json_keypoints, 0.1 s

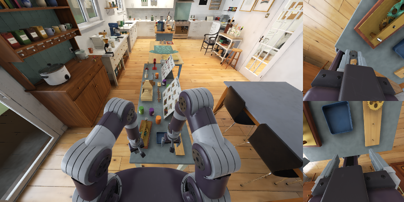R 325 -131 134, 0 0 -100, 0 -100 0, 94. L 301 102 83, 0 0 -100, 41 -91 0, 25. Base. Camera 24 0 861, 72 0 -70, 0 -100 0
{"right": {"points": [324.8, -130.7, 253.8, 324.6, -73.7, 133.8, 324.6, -187.7, 133.8]}, "left": {"points": [301.3, 101.1, 202.9, 310.2, 81.0, 82.8, 291.7, 122.1, 83.0]}, "base": [0.0, 0.0, 0.000]}

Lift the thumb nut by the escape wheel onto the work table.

{"right": {"points": [324.9, -131.0, 253.5, 324.8, -74.0, 133.5, 324.8, -188.0, 133.5]}, "left": {"points": [300.6, 100.8, 191.2, 305.2, 81.9, 71.1, 294.9, 120.8, 71.4]}, "base": [0.0, -0.1, 0.000]}
